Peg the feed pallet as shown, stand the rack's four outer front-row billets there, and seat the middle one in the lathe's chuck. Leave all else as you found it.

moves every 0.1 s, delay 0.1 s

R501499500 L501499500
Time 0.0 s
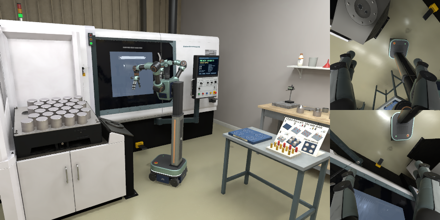C515 R489594999500600499459499409126t500425646i512574647m488574647e568546999 L416611921500600500540500592126t500575645i512426647m488426647e476543871

B500500498
B502501492
B503502484
B505502476
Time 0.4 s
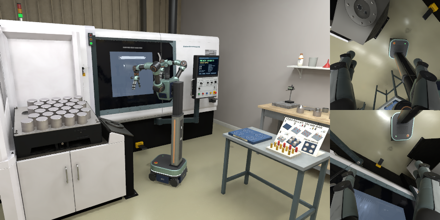C515 R491594999500600499458499409126t500425646i512574647m488574647e568546999 L415611923500600500541500591126t500575645i512426647m488426647e475543872

B507503468
B509504461
R500500500 L500500500 B510505453
B511505446
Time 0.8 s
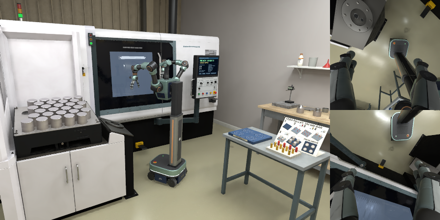C515 R498594999500600499449499414126t500425646i512574647m488574647e573546999 L408611933500600500550500587126t500575645i512426647m488426647e465543876

B513505440
B514505435
B515506429
B516507423
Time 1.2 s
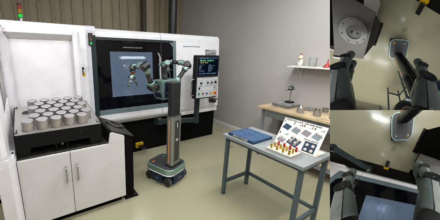C515 R512594999500600499435499424126t500425646i512574647m488574647e581546999 L399611953500600500564500577126t500575645i512426647m488426647e445543886

B517507421
B518507417
B519507412
B519508411
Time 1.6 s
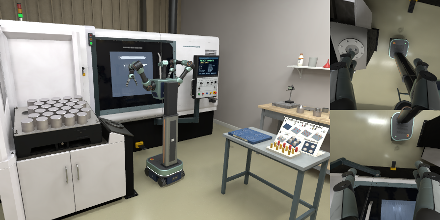C515 R530594999500600499419499441126t500425646i512574647m488574647e590546999 L392611982500600500580500560126t500575645i512426647m488426647e422543906

B519508412
B518507412
B519507412
B519507411
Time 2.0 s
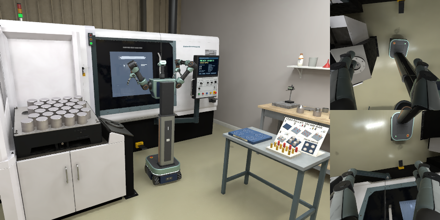C515 R549594999500600499407499463126t500425646i512574647m488574647e595546999 L392611999500600499592500538126t500575645i512426647m488426647e402543933

B518508414
B517507419
B517507421
B516506425
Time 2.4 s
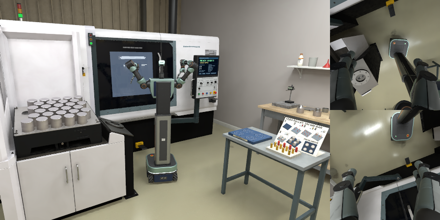C515 R566594999499600499401499486126t500425646i512574647m488574647e595546990 L400611999500600499599500515126t500575645i512426647m488426647e390543963

B515506431
B513506438
B512505444
B510504449
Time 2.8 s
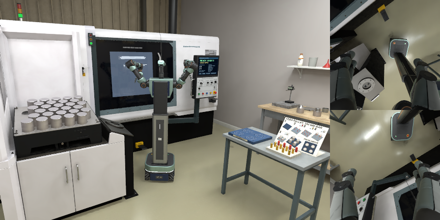C515 R577594999499600499400499504126t500425646i512574647m488574647e592546975 L410611999500600499600500497126t500575645i512426647m488426647e386543990

B510504455
B508504464
B506503472
B504502479
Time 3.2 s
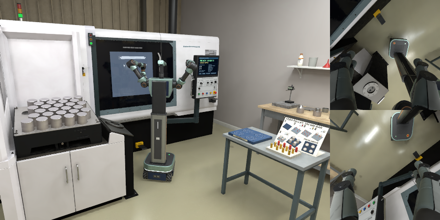C515 R584594999499600499402499518126t500425646i512574647m488574647e589546966 L420611999500600500599500484126t500575645i512426647m488426647e386543999

B502501488
hold
hold
hold
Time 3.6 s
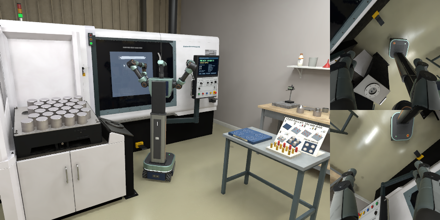C515 R585594999499600499402499521126t500425646i512574647m488574647e587546963 L423611999500600500598500480126t500575645i512426647m488426647e386543999

hold
hold
R500498500 L500498500
R500493499e500494500 L500493499e500494500
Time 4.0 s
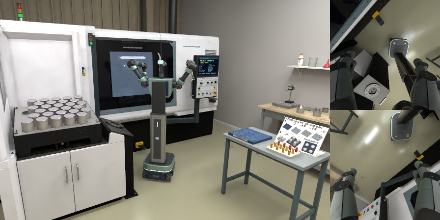C515 R585594999499600499402499520126t500425646i512574647m488574647e587546963 L423611999500600500598500481126t500575645i512426647m488426647e386543999

R500486498e501487500 L500486498e499487500
R499482498e501482500 L499482498e498482501
R499485498e501485500 L499485499e499485501
R499492499e501492500 L500492499e500492501
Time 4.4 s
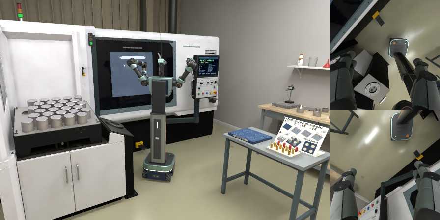C515 R585589999499600499402499520126t500425646i512574647m488574647e587541963 L423605999500600500598500481126t500575645i512426647m488426647e386539999

hold
hold
hold
hold
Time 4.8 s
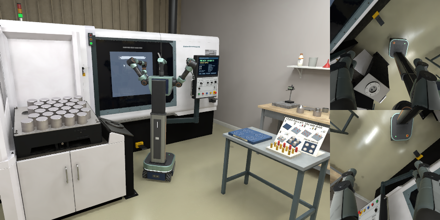C515 R585588999499600500402499520126t500425646i512574647m488574647e588539963 L423605999500600500598500481126t500575645i512426647m488426647e386537999

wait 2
R498501501500500502500
R496504504500500504500
R494508506500500506500
R492510508499501508500
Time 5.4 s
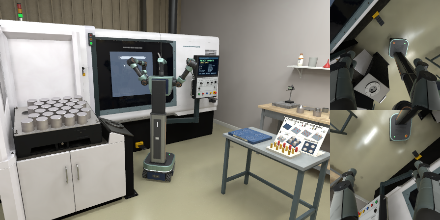C515 R584589999497600499402497520126t500425646i512574647m488574647e588539964 L423605999500600500598500481126t500575645i512426647m488426647e386537999

R490512509499501510500
R487514511499501512500
R484516512499502514500
R481518513498503517500
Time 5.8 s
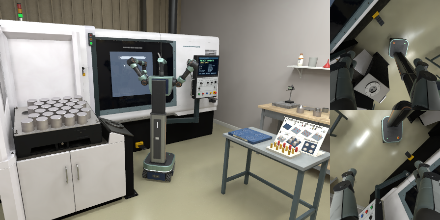C515 R580594999483599498404484522126t500425646i512574647m488574647e594541968 L423605999500600500598500481126t500575645i512426647m488426647e386537999

R479519514497504518500
R477519515496506520500
R476518515495507522500
R474518515494509524500
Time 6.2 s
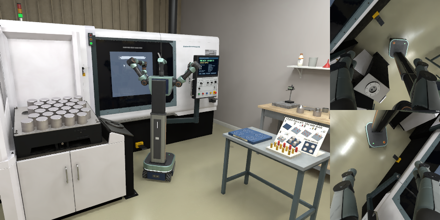C515 R571601999459591496412462528126t500425646i512574647m488574647e602545976 L423605999500600500598500481126t500575645i512426647m488426647e386537999

R474517515493510526500
R474516515491512527500
R476515516489514528500
R478514517486516528500
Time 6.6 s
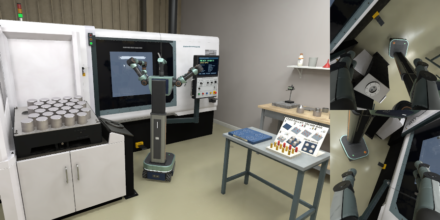C515 R560608999429570495436438545126t500425646i512574647m488574647e613555984 L423605999500600500598500481126t500575645i512426647m488426647e386537999

R480513519484518530500
R484513520481520531500
R489515522479522531500
R495518526476524530500
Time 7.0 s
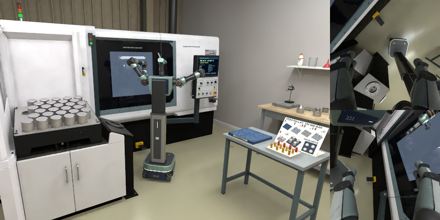C515 R553612999408540502472432567126t500425646i512574647m488574647e623572990 L423605999500600500598500481126t500575645i512426647m488426647e386537999

R502520533476528527500
R509522538478530520500
R515522541481531514500
R520520540484529507500
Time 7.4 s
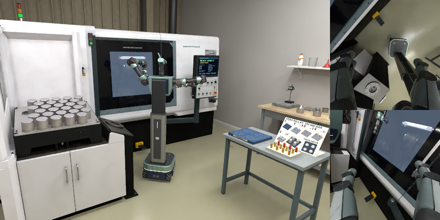C515 R553621999406503534530461587126t500425646i512574647m488574647e628591990 L423605999500600500598500481126t500575645i512426647m488426647e386537999

R523518538486528502500
R526518536487527500500
R530518533488527500500
R532519527488527501500e500516495
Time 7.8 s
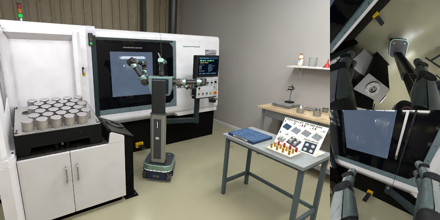C515 R564630999426508566564482574126t500425646i512574647m488574647e629598988 L423605999500600500598500481126t500575645i512426647m488426647e386537999

R532520522488526501500e500520492
R531519516488525501500
R530520511489525502500
R528520506490524502500
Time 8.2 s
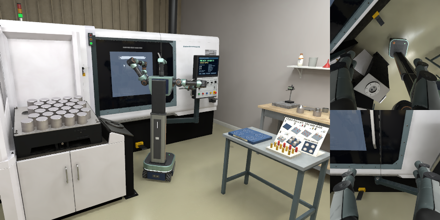C515 R578639999453520586587495548126t500425646i512574647m488574647e629605986 L423605999500600500598500481126t500575645i512426647m488426647e386537999

R525521501490522502500
R522520497490521502500e495527493
R520521494489520502500e493530494
R519522491488519502500e492530495
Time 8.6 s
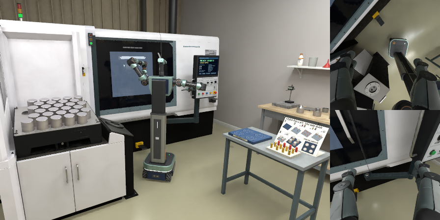C515 R589648999481532593598503519126t500425646i512574647m488574647e627616983 L423604999500600500598500481126t500575645i512426647m488426647e386537999

R518523489488518502500
R518522487488517502500 L499499499
R517523485488517502500
R517522484488516502500
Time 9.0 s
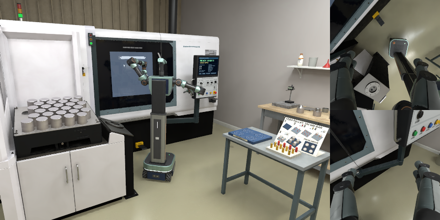C515 R597658999503547588599508492126t500425646i512574647m488574647e624628981 L423605999500600500598500481126t500575645i512426647m488426647e386537999

R516522484487514502500
R515523483487513502500
R512523483487512502500
R508521483487511503500
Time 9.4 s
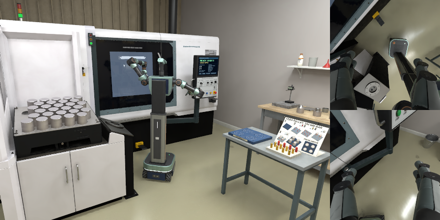C515 R604668999518562576595507471126t500425646i512574647m488574647e620638981 L423605999500600500598500481126t500575645i512426647m488426647e386537999

R505519482487510503500
R502518482488508503500
R500517483488507503500
R498515484489506503500
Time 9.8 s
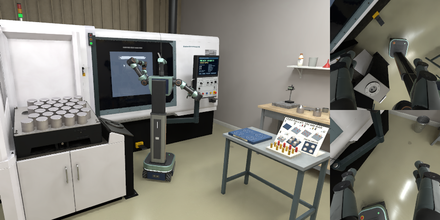C515 R607677999525575561590505457126t500425646i512574647m488574647e615647982 L423605999500600500598500481126t500575645i512426647m488426647e386537999

R496513485490505503500
R496511486491504503500
R495509487491503503500
R495508489492502503500
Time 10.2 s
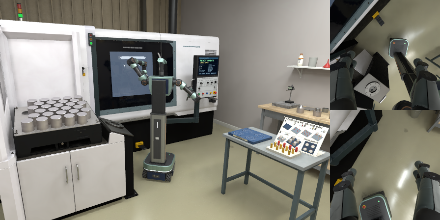C515 R606683999526584548587502450126t500425646i512574647m488574647e610654984 L423605999500600500598500481126t500575645i512426647m488426647e386537999

R495506491494502502500
R496505492495502502500
R497503493496501501500
R498502495497501501500
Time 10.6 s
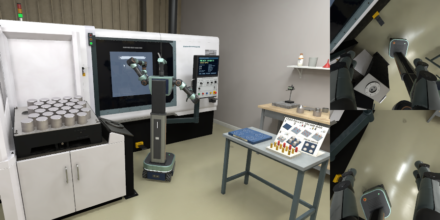C515 R604686999524589539585500447126t500425646i512574647m488574647e606658986 L423605999500600500598500481126t500575645i512426647m488426647e386537999

R498500497
hold
hold
hold
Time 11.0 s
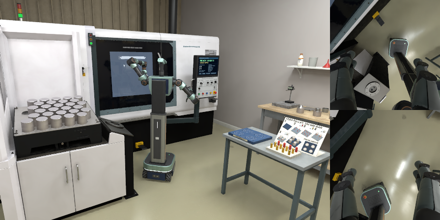C515 R603687999523590536585500447126t500425646i512574647m488574647e605659987 L423605999500600500598500481126t500575645i512426647m488426647e386537999

hold
hold
R500499498
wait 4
L500500500500499499500
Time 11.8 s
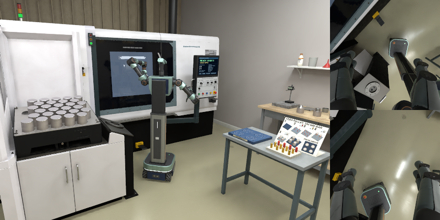C515 R603687999523590536585500447126t500425646i512574647m488574647e606659987 L423605999500600500598500481126t500575645i512426647m488426647e386537999

L502500501500498498500
L505501503501496496500
L507502505501495494500
R499499498 L509503506501493491500
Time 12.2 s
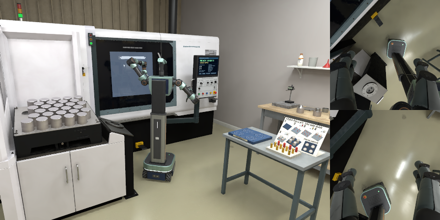C515 R603687999523590536585500447126t500425646i512574647m488574647e606659987 L424605999504600500599497484126t500575645i512426647m488426647e386537999

L511503508501491489500
L513503510500489487500
L516502512499487486500
L518502513498485484500
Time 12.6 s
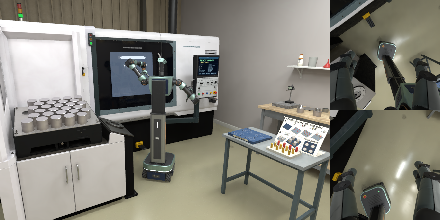C515 R603687999523590536585500447126t500425646i512574647m488574647e606659986 L430606999519598502598481498126t500575645i512426647m488426647e380541999

L520501514497483482500
L520500515496482480500
L521498517494480478500
L521496519492478477500
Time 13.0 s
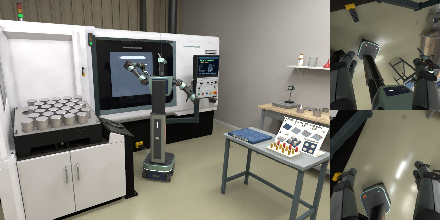C515 R603687999523590536585500447126t500425646i512574647m488574647e606659986 L439607999543590505588457522126t500575645i512426647m488426647e373548999

L521495521489476475500
L519493521486476474500
L518491523483476472500
L515490525480475470500
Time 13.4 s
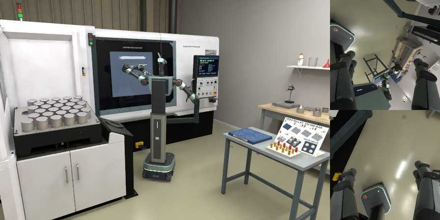C515 R603687999523590536585500447126t500425646i512574647m488574647e606659986 L448604999570571510555438557126t500575645i512426647m488426647e365560999

L512490527477475470500
R500499499 L508490528474476469500
L504491531472476468500
L500492533469477466500
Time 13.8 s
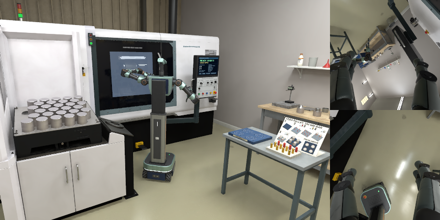C515 R603687999523590536585500447126t500425646i512574647m488574647e606659986 L453599999590540518504451587126t500575645i512426647m488426647e358577999

L495494535467478464500e493555510
L490496536466479463500e497559510
L486498537466480462500e500559508
L482502538468481463500e504553505
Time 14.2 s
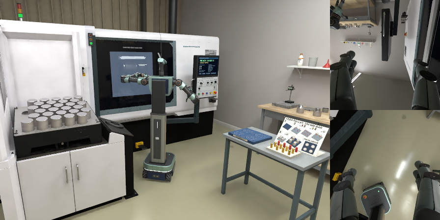C515 R603687999523590536585500447126t500425646i512574647m488574647e606659986 L451597999593505536463505593126t500575645i512426647m488426647e355599999

L479505539469481462500
L476509538470482461500
L473513537472482461500
L471517534474482462500
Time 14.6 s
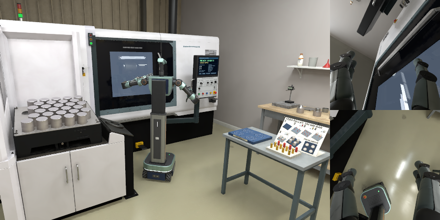C515 R603687999523590536585500447126t500425646i512574647m488574647e606659986 L441599999575480563462564566126t500575645i512426647m488426647e358621999

L471522531474483463500
L471528528474483462500
L473533524475484463500
L476538519476484464500
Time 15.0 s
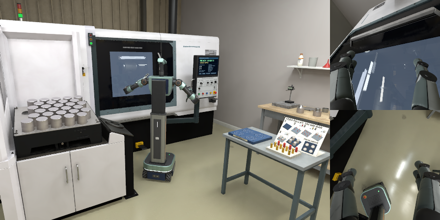C515 R603687999523590536585500447126t500425646i512574647m488574647e606659986 L428609999545475586494595530126t500575645i512426647m488426647e365639999

L480542514477485466500
L485544510478486468500
L490545506479487469500
L495546502480488471500
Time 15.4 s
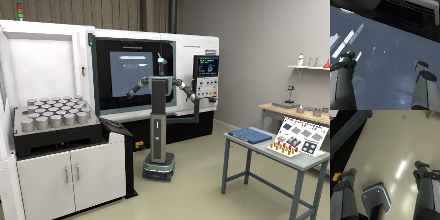C515 R603687999523590536585500447126t500425646i512574647m488574647e606659986 L420627999517491598537593502126t500575645i512426647m488426647e376655999

L499546498481489472500
L502542496482490475500
L505539494484491477500
L507537492485491479500
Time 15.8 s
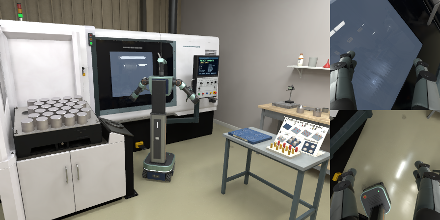C515 R603687999523590536585500447126t500425646i512574647m488574647e606659986 L419644999504510599567574490126t500575645i512426647m488426647e387665999

L508533491486492482500
L509528491487493484500
L510524491489495486500
L509520492491495488500
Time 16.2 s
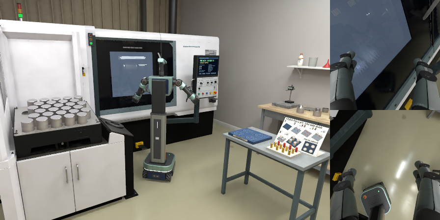C515 R603687999523590536585500447126t500425646i512574647m488574647e606659986 L423660999498532595587548486126t500575645i512426647m488426647e397671999

L507516493492496491500
L505511494494497494500
L504508495496498496500
L502503497498499497500
